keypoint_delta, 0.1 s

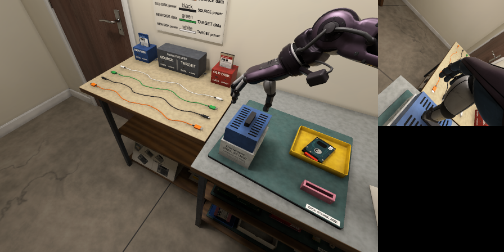R 151 289 360, -2 100 0, -90 -2 43, 65, tips 12 1 105, 18 79 106, 4 78 106, -11 78 103, -23 77 91. Base. Camera 553, 0 72 70, 100 0 0

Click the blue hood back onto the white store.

R497496497515501492486500505t500488498i500508499m500511500r500512500l500508496 B500500500
